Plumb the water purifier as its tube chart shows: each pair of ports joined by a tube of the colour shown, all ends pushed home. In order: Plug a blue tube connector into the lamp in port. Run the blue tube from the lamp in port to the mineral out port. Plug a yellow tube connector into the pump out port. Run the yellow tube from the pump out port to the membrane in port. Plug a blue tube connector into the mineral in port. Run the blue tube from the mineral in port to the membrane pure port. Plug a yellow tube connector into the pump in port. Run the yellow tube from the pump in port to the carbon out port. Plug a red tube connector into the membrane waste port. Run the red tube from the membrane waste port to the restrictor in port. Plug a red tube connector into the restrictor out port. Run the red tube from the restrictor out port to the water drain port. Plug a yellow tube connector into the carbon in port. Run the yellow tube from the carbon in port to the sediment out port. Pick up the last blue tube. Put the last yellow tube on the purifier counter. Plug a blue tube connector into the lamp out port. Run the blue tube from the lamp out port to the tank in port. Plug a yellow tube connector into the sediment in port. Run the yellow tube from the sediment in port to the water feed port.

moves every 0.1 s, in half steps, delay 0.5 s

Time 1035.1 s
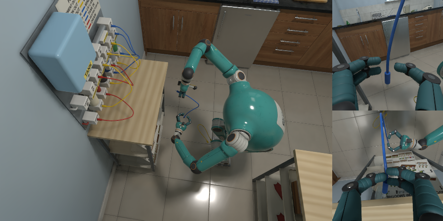C561 R525816456491600503476501403000t500490631i512505632m488505631e562766522 L537890453538500593589526464025t500521629i512479630m488480630e549862338

hold
hold
hold
hold
hold
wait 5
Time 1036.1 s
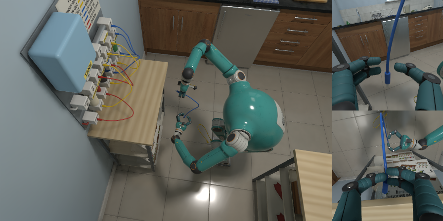C561 R525816456491600503476501403000t500490631i512505632m488505631e562766522 L537890453538500593589526464025t500521629i512479630m488480630e549862338

hold
hold
hold
hold
hold
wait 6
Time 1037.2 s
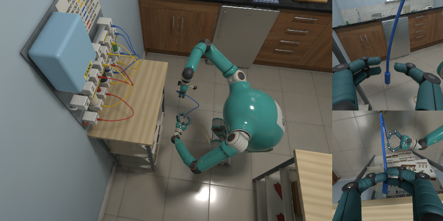C561 R525816456491600503476501403000t500490631i512505632m488505631e562766522 L537890453538500593589526464025t500521629i512479630m488480630e549862338

hold
hold
hold
hold
hold
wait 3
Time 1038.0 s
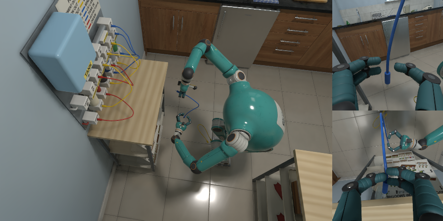C561 R525816456491600503476501403000t500490631i512505632m488505631e562766522 L537890453538500593589526464025t500521629i512479630m488480630e549862338

hold
hold
hold
hold
hold
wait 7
